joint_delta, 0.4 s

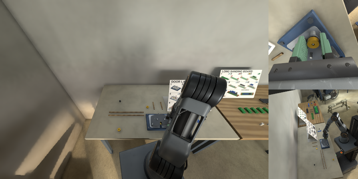R joints 45 24 136 1 20 87, 280 -220 927, 0 0 -100, -73 68 0, 31. Torso joints 582. Base. Camera 20 145 1615, 71 -19 -68, -26 -97 0

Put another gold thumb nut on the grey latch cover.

R497469502492533510508 B500500500
